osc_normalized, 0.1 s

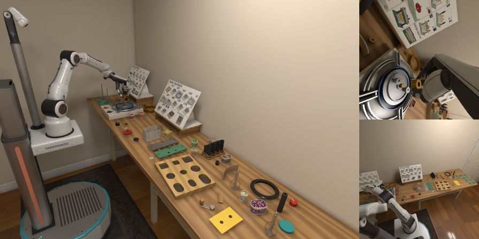R 637 296 164, -1 -50 -86, 100 -2 0, 16, tips 22 39 177, 22 89 178, 9 64 89, -14 61 79, -31 59 72. Base. Camera 16 -1441 748, 54 74 -41, 82 -57 5

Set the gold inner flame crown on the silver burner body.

[-0.013, -0.009, -0.057, 0.000, 0.000, 0.000, 0.98, 0.000, 0.000, 0.000, 0.000, 0.000, 0.000, 0.000, 0.000, 0.000, 0.000, 0.000, 0.000, 0.000, 0.000, 0.000, 0.000, 0.000, 0.000]
